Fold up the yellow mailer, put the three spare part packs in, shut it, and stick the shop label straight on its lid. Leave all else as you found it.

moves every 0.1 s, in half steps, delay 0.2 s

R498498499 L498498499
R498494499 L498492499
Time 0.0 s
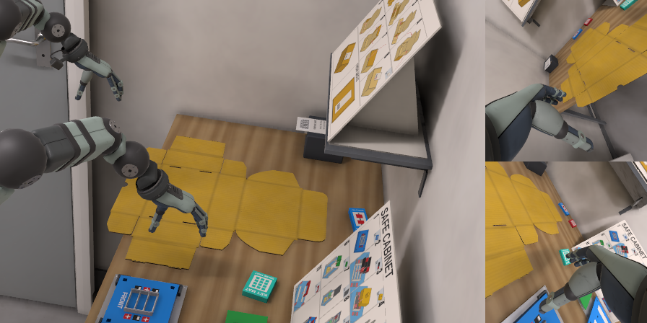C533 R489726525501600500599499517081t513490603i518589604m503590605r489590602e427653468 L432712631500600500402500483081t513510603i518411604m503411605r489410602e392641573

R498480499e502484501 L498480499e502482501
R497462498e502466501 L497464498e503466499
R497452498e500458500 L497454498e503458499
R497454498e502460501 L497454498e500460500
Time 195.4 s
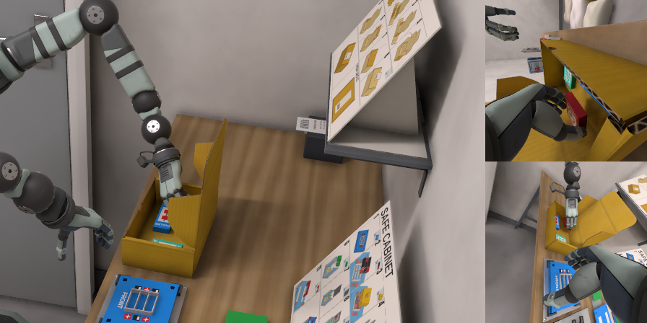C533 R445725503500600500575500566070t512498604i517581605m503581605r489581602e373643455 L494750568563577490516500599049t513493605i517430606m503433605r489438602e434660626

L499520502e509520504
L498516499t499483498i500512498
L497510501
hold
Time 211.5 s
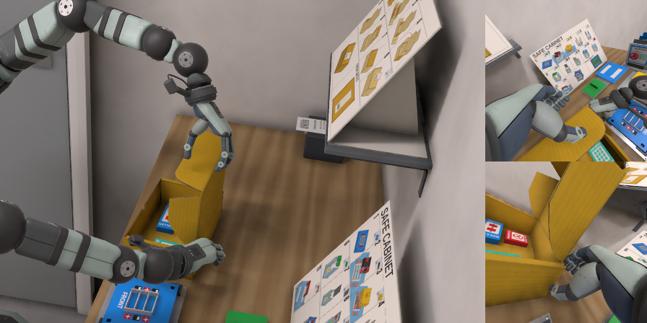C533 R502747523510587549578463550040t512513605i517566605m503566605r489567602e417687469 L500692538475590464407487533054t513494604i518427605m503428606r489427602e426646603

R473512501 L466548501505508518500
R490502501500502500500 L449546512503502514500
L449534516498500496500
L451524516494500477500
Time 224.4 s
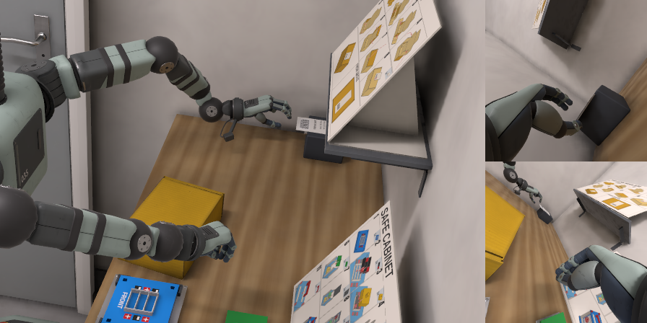C533 R510728510525592531569461561000t512536604i519542605m504541605r489542603e428662445 L555739670585552512447585508030t512482604i520439605m505439605r491466556e467686641

hold
hold
L498498499
hold
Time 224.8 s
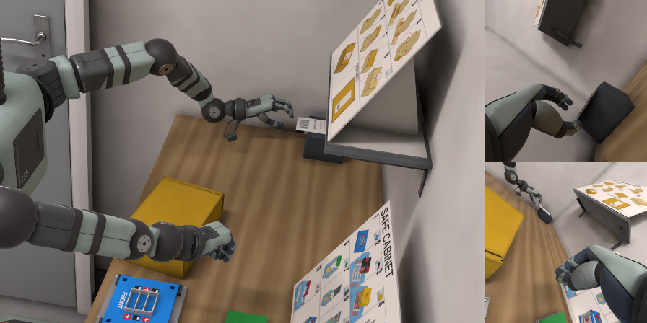C533 R510728509525592531569461561000t512536604i519542605m504541605r489542603e428662445 L556739670585551513448585508030t512482604i520439605m505439605r491466556e467686641

L497496498
hold
hold
L528506497
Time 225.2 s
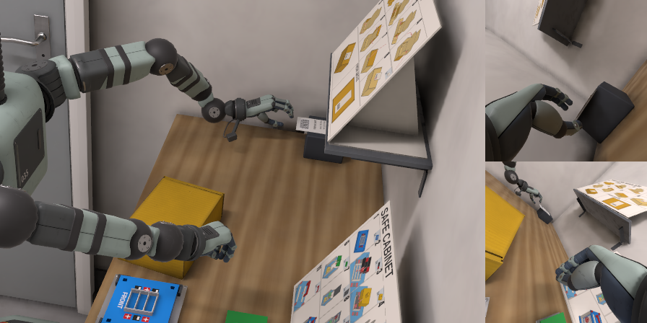C533 R510728509525592531569461561000t512536604i519542605m504541605r489542603e428662445 L556739670585551513448585508030t512482604i520439605m505439605r491466556e467686641

L557512497
L553508499
Ri499498499 L534500499
L514496497
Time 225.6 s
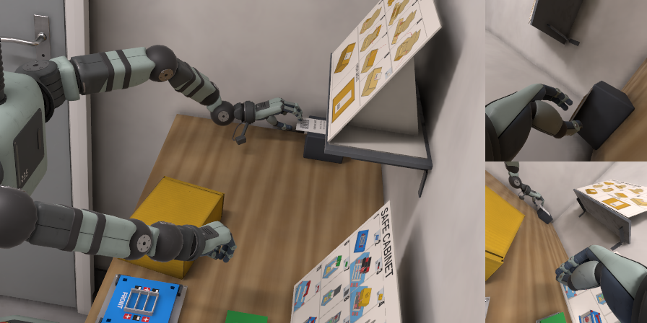C533 R510728509525592531569461561000t512536604i519542605m504541605r489542603e428662445 L565741670585551513448585508030t512482604i520439605m505439605r491466556e467693641

hold
hold
Lt500498500i500501500m500502500
Lt500495500i500504500m500505500
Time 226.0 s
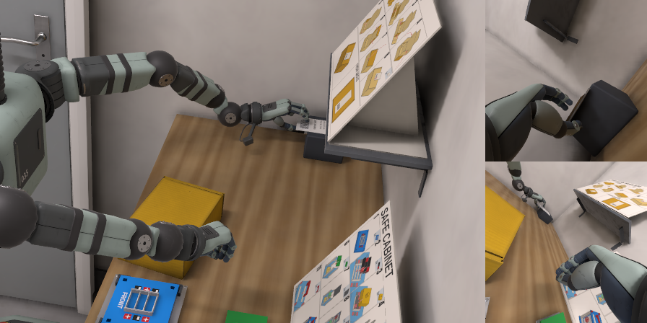C533 R510728509525592531569461561000t512536604i518543605m504541605r489542603e428662445 L567741670585551513448585508030t512482604i520439605m505439605r491466556e467694641

hold
Lt500495500i500504500m500505500
Lt500496500i500504500m500505500
Lt500496500i500504500m500505500
Lt500496500i500504500m500505500
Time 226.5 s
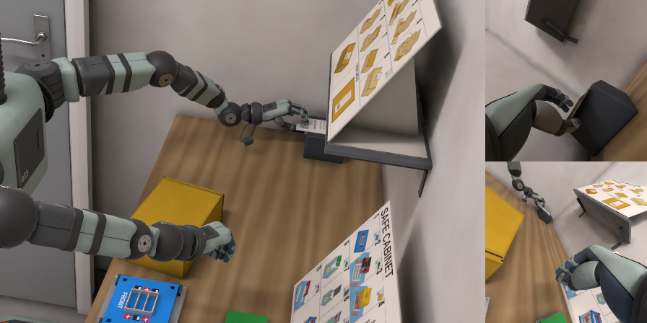C533 R510728509525592531569461561000t512536604i518543605m504541605r489542603e428662445 L567741670585551513448585508019t512476604i520444605m505445605r491466556e467694641

Rt500502499 Lt500496500i500504500m500505500
Lt500496500i500504500m500505500
Lt500496500i500504500m500505500
Lt500495500i500504500m500505500
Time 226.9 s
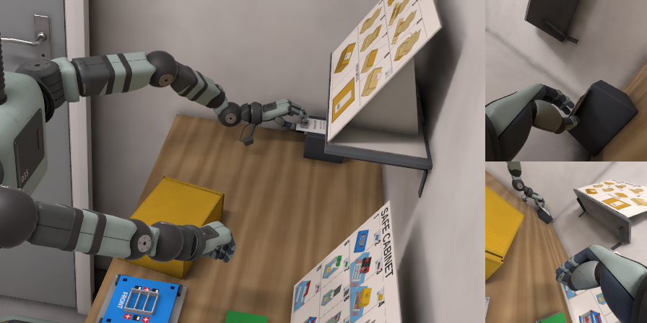C533 R510728509525592531569461561000t512535604i518543605m504541605r489542603e428662445 L567741670585551513448585508010t513472605i520448605m505451606r491466556e467694641

Lt500495500i500504500m500505500
Lt500495500i500505500m500501499
Lt500500499i500505500
Lt500496498i500501499m500504498
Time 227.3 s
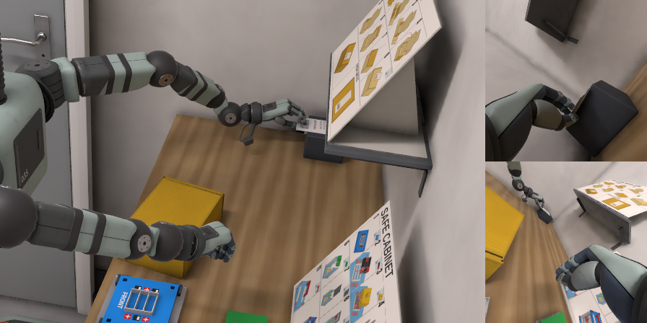C533 R510728509525592531569461561000t512535603i518542605m504541605r489542603e428662445 L567740670585551513448585508003t513469605i520452605m505454606r491466556e467694641

Lt501492497i499503498m500506498r500500498
Lt501489497i499503498
Lt501490497r500500497
hold
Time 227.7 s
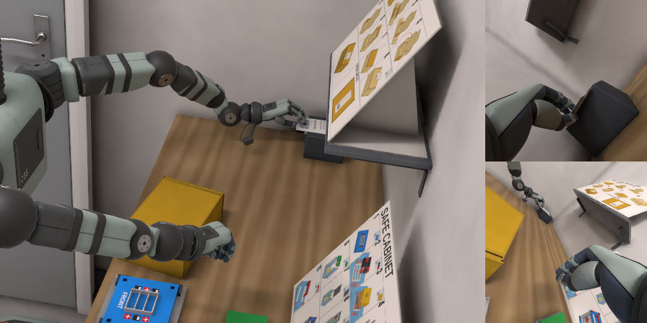C533 R510728509525592531569461561000t512535603i518542605m504541605r489542603e429662445 L567740670585551514448585508001t513467604i520453605m505455606r491466555e467694641

Lt500493498i499504499r500500498
Lr500500498
L499500497t500494498i499503499r500500498
L501492498t500495498r500500498
L501484498t500496499m499505498r500500498
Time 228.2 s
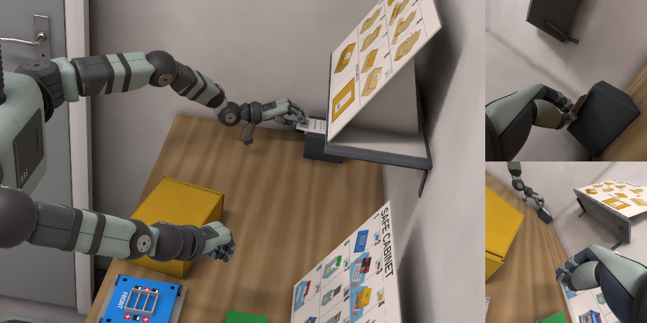C533 R510728509525592531569461561000t512535603i518542605m504541605r489542603e429662445 L567740670585551514448585508000t513466604i520454605m506455606r491466551e467694641

L502478497i500502499r500499498
L501474498t501497499i500501500m500503499r500499499
L498474499i500499500r500499500
L497468498r500500501
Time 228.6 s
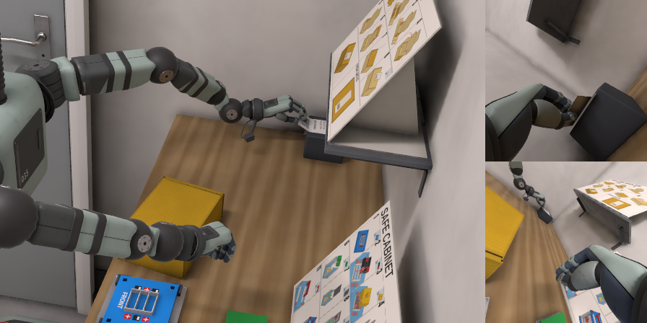C533 R510728509525592531569461561000t512535603i518542605m504541605r489542603e428662445 L568736670585551513448585508000t512466604i520455605m505456606r491465549e467691641

L499446497t500498499r500500502
L499424497i500501500m499502499
L499414497
L498418499m500501499
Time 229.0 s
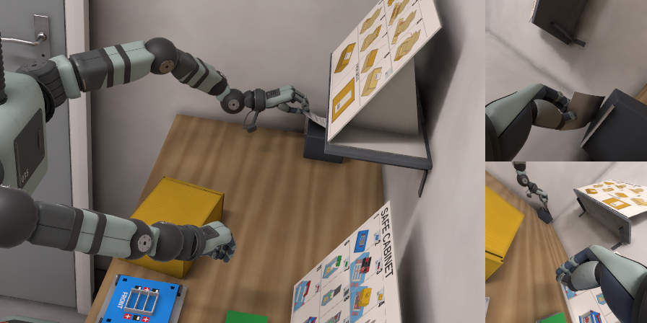C533 R510728509525592531569461561000t512535603i518542605m504541605r489542603e428662445 L568725670585551513448585508000t513466604i520453605m506457605r491465551e466682640

L498448499
hold
hold
hold
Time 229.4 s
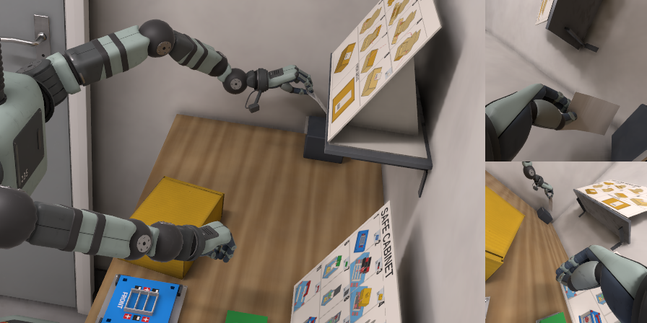C533 R510728509525592531569461561000t512535603i518542605m504541605r489542603e428662445 L568714670585551514448585508000t513466604i520454605m506457605r491465551e465674640

L486490462502504501500
L473484428502508504500
L469482413504508505500
L470486411504508505500
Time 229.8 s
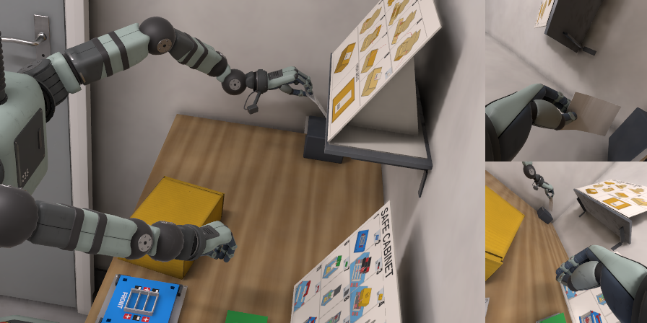C533 R510728509525592531569461561000t512535603i518542605m504541605r489542603e428662445 L565713660584553511446584511000t513466604i520454605m506457605r491465551e464668636

L475490414504508505500e494458462
L477492415504510505500
L475492414504510505500
L476492413506508506500
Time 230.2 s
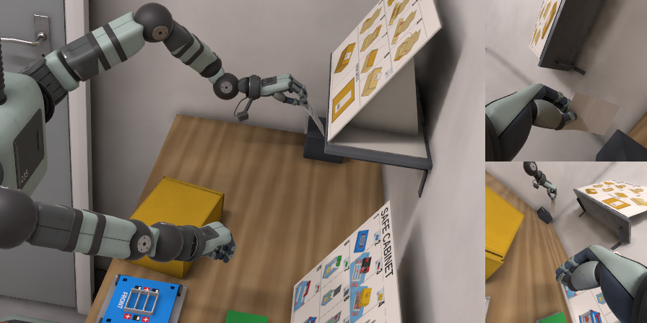C533 R510728509525592531569461561000t512535603i518542605m504541605r489542603e428663445 L560711643583555508444582516000t513466604i520454605m506457605r491465551e463658627

L479494412503508507500
L480496413503510507500
L479498415504510505500
L479498415504508505500
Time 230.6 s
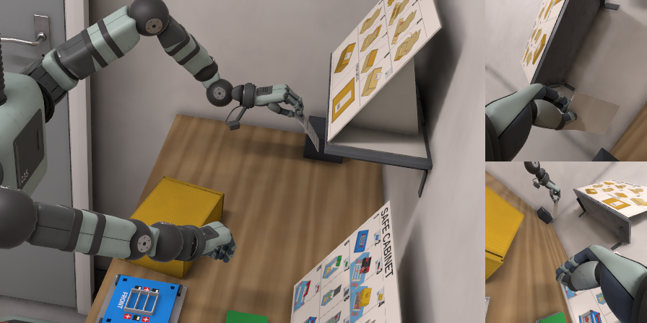C533 R510728509525592531569461561000t512535603i518542605m504541605r489542603e428662445 L556710623581559504442578522000t513466604i520454605m506457605r491465551e461650617

L480498413504508505500
L482498414504508505500
L483500412506508506500
L483500412506508506500
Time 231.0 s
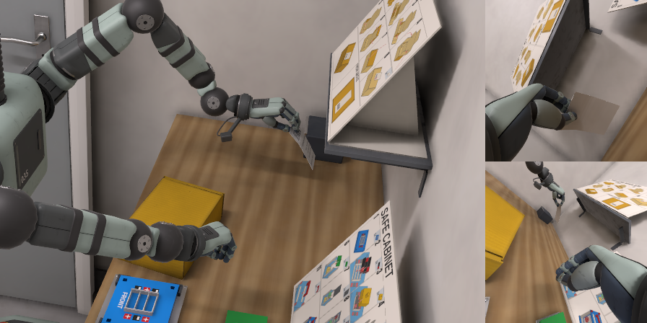C533 R510728509525592531569461561000t512535603i518542605m504541605r489542603e428662445 L552711602579562501440575529000t513466604i520454605m506457605r491465551e458645608

L482500414504510505500
L484502415504508505500
L483502412504508505500
L485502414504508505500
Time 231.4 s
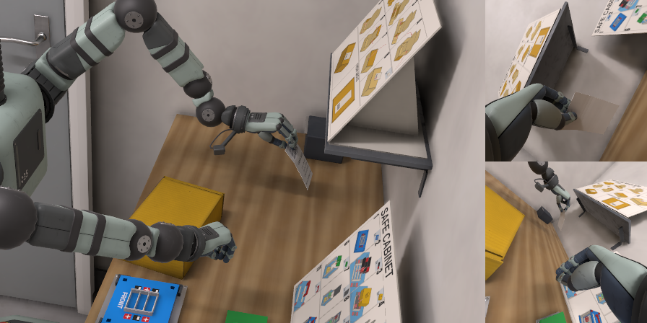C533 R510728509525592531569461561000t512535603i518542605m504541605r489542603e428663445 L549711582576565499439571535000t513466604i520454605m506457605r491465551e456642600

L485504414503508507500
L485502421504508505500
L490500453
L495498485
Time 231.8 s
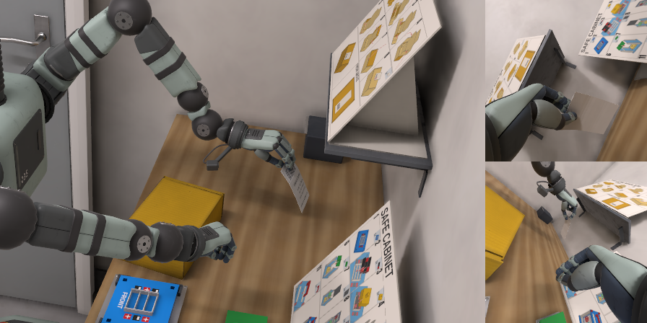C533 R510728509525592531569461561000t512535603i518542605m504541605r489542603e428662445 L546712566573568496439568540000t513466604i520454605m506457605r491465551e454641593

hold
hold
hold
hold
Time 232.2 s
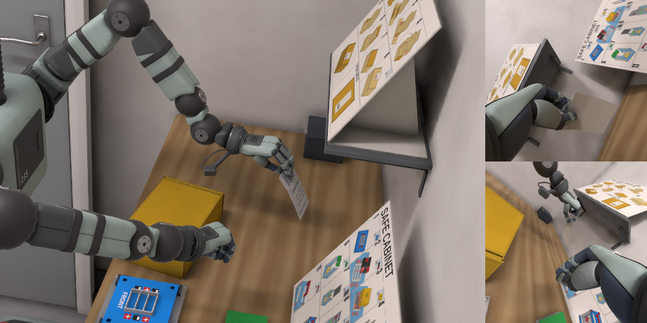C533 R510728509525592531569461561000t512535603i518542605m504541605r489542603e428663445 L546712564573568496439568541000t513466604i520454605m506457605r491465551e453641592

L498500503
hold
hold
hold
B497499500
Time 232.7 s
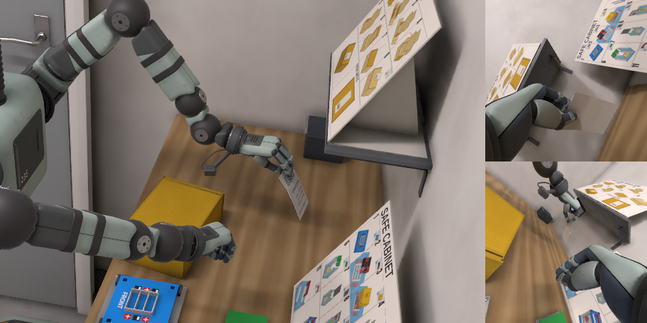C533 R510728509525592531569461561000t512535603i518542605m504541605r489542603e428663445 L546712564573568496439568541000t513466604i520454605m506457605r491465551e454641592

B488497500
B475495499
B462493498
B452490498
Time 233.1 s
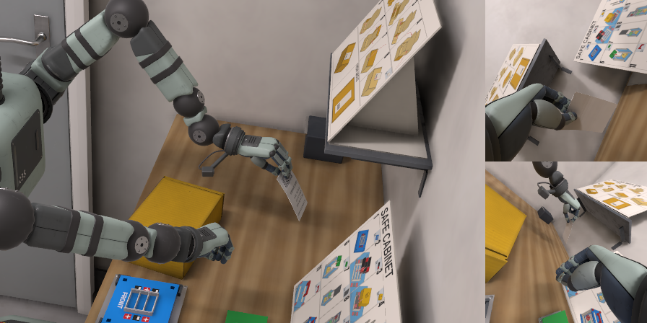C533 R503729508524592531570461561000t512535603i518542605m504541605r489542603e423662444 L540713563573568496439568541000t513466604i520454605m506457605r491465551e448641591

B445489498
B440488497
B440488497
B442488497
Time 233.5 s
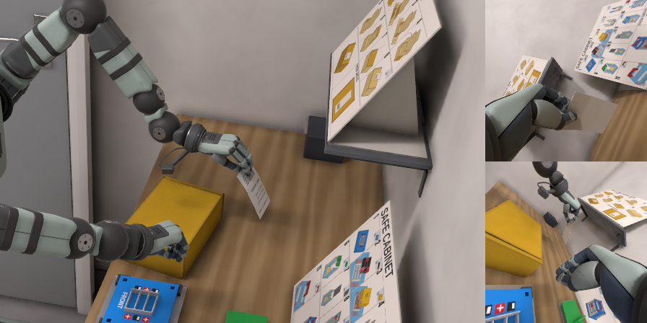C533 R480728506525592531570461560000t512535603i518542605m504541605r489542603e398662443 L517712561573568495440568541000t513466604i520454605m506457605r491465551e424641590

B446489498
B454490498
B465492498
B476495499
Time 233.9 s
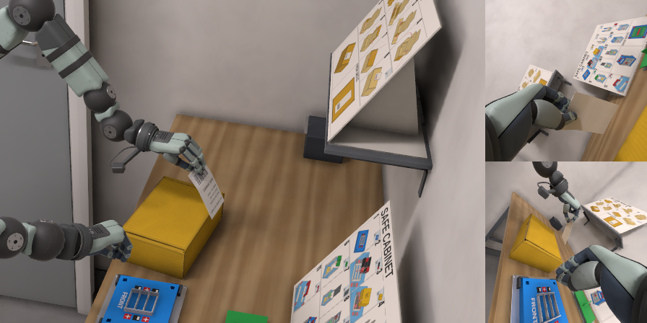C533 R453728503526592530570461559000t512535603i518542605m504541605r489542603e373663441 L490712558573568495440568542000t513466604i520454605m506457605r491465551e401641588

B489498500
hold
hold
hold
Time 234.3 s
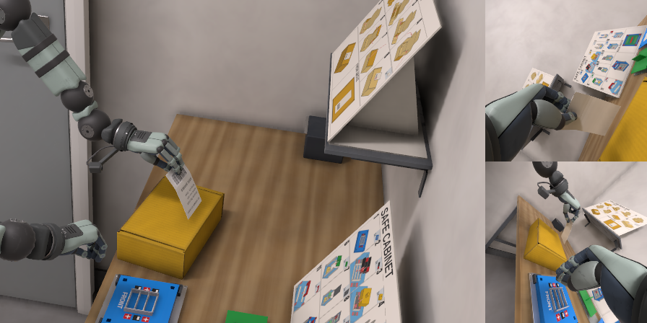C533 R450729503525592530570461559000t512535603i518542605m504541605r489542603e367663441 L487713558573568495440568542000t513466604i520454605m506457605r491465551e395642587

hold
hold
hold
L501500503
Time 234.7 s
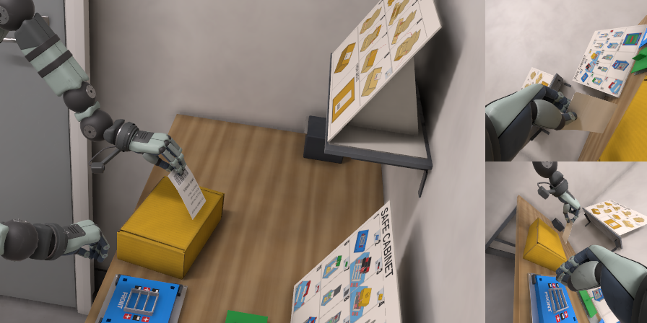C533 R449728503526592530570461559000t512535603i518542605m504541605r489542603e367662441 L486712557573568495440568542000t513466604i520454605m506457605r491465551e394641587

hold
hold
R526496519 L497504501
R555494536 L497510501
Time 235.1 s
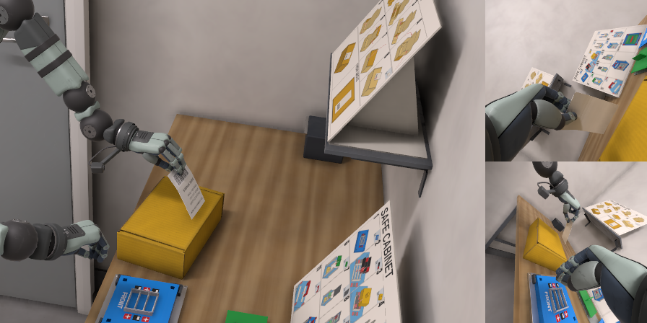C533 R450728503525592530570461559000t512535603i518542605m504541605r489542603e367663441 L487712558573568495440568542000t513466604i520454605m506457605r491465551e394641587

R566496546 L501514503498498499500
R566496546 L502514504
R564494544 L499512502499500497500
R561492542 L496512499499500497500
